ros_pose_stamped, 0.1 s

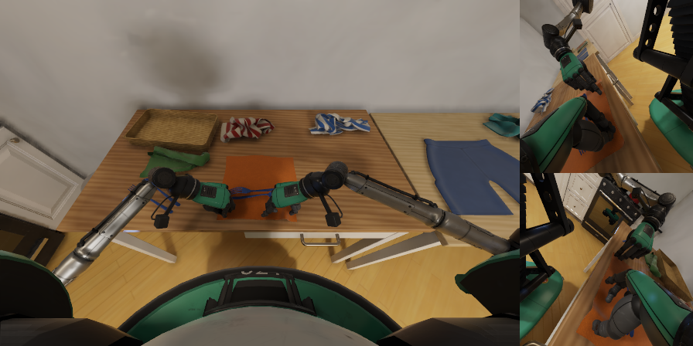R 314 -67 848, 0 4 -100, 1 100 4, 56, tips 15 11 125, 23 102 126, 6 63 126, -10 40 66, -22 39 60. L 312 113 848, 0 -9 -100, 0 100 -9, 0, tips 14 -41 124, 23 -46 124, 6 -48 124, -10 -43 56, -22 -42 51. Base. Head 0 52. Camera 95 0 1376, 58 0 -82, 0 -100 0
right_pose: {position: {x: 0.3141, y: -0.0671, z: 0.8478}, orientation: {x: -0.003, y: -1.000, z: -0.018, w: 0.001}}
right_gripper: {position: 0.0563}
right_thumb: {thumb_x: 0.0150, thumb_y: 0.0109, thumb_z: 0.1245}
right_index: {index_x: 0.0232, index_y: 0.1020, index_z: 0.1256}
right_middle: {middle_x: 0.0062, middle_y: 0.0625, middle_z: 0.1257}
right_ring: {ring_x: -0.0100, ring_y: 0.0405, ring_z: 0.0662}
right_little: {little_x: -0.0216, little_y: 0.0394, little_z: 0.0595}
left_pose: {position: {x: 0.3125, y: 0.1127, z: 0.8476}, orientation: {x: 0.000, y: 0.999, z: -0.047, w: 0.000}}
left_gripper: {position: 0.0000}
left_thumb: {thumb_x: 0.0141, thumb_y: -0.0411, thumb_z: 0.1239}
left_index: {index_x: 0.0228, index_y: -0.0462, index_z: 0.1242}
left_middle: {middle_x: 0.0057, middle_y: -0.0477, middle_z: 0.1238}
left_ring: {ring_x: -0.0100, ring_y: -0.0434, ring_z: 0.0560}
left_little: {little_x: -0.0223, little_y: -0.0417, little_z: 0.0508}
base: {forward: 0.0000, left: 0.0000, turn_left: 0.000}
head: {pan: -0.001, tilt: 0.906}

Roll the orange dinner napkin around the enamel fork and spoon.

right_pose: {position: {x: 0.3142, y: -0.0671, z: 0.8526}, orientation: {x: -0.002, y: -1.000, z: -0.018, w: 0.001}}
right_gripper: {position: 0.0541}
right_thumb: {thumb_x: 0.0151, thumb_y: 0.0107, thumb_z: 0.1245}
right_index: {index_x: 0.0233, index_y: 0.1039, index_z: 0.1254}
right_middle: {middle_x: 0.0062, middle_y: 0.0565, middle_z: 0.1257}
right_ring: {ring_x: -0.0100, ring_y: 0.0406, ring_z: 0.0664}
right_little: {little_x: -0.0214, little_y: 0.0394, little_z: 0.0596}
left_pose: {position: {x: 0.3126, y: 0.1128, z: 0.8475}, orientation: {x: 0.000, y: 0.999, z: -0.047, w: 0.000}}
left_thumb: {thumb_x: 0.0171, thumb_y: -0.0573, thumb_z: 0.1173}
left_index: {index_x: 0.0215, index_y: -0.0418, index_z: 0.1214}
left_middle: {middle_x: 0.0054, middle_y: -0.0428, middle_z: 0.1213}
left_ring: {ring_x: -0.0103, ring_y: -0.0429, ring_z: 0.0564}
left_little: {little_x: -0.0220, little_y: -0.0417, little_z: 0.0508}
head: {pan: 0.000, tilt: 0.905}
